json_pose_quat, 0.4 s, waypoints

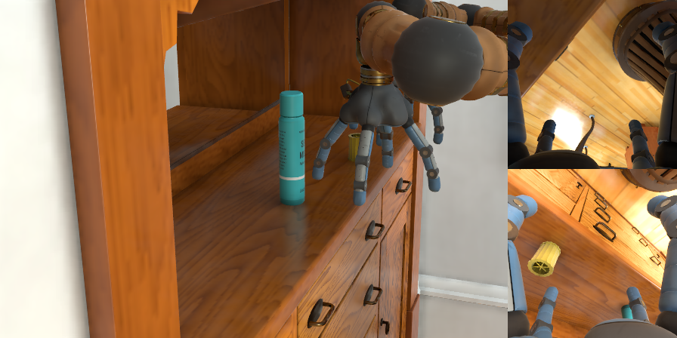R 494 -162 98, 7 4 -100, 10 99 4, 187, tips 0 -104 179, 103 0 179, 0 103 179, -103 0 179. L 444 255 116, 0 0 -100, 0 -100 0, 195, tips 0 110 179, 110 0 179, 0 -110 179, -110 0 179. Camera 143 1556 563, 37 -88 -31, -93 -38 -2
{"right": {"position": [0.494, -0.162, 0.098], "rotation": [0.035, 0.049, 0.998, 0.021], "gripper": 0.187, "thumb": [0.000, -0.104, 0.179], "index": [0.103, 0.000, 0.179], "middle": [0.000, 0.103, 0.179], "ring": [-0.103, 0.000, 0.179]}, "left": {"position": [0.444, 0.255, 0.116], "rotation": [0.001, 1.000, -0.001, -0.001], "gripper": 0.195, "thumb": [0.000, 0.110, 0.179], "index": [0.110, 0.000, 0.179], "middle": [0.000, -0.110, 0.179], "ring": [-0.110, 0.000, 0.179]}}

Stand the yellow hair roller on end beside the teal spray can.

{"right": {"position": [0.546, -0.195, 0.099], "rotation": [0.121, 0.158, 0.977, 0.078], "gripper": 0.160, "thumb": [0.000, -0.092, 0.179], "index": [0.085, 0.000, 0.179], "middle": [0.000, 0.085, 0.179], "ring": [-0.085, 0.000, 0.179]}, "left": {"position": [0.445, 0.351, 0.116], "rotation": [0.000, 1.000, 0.000, -0.001]}}
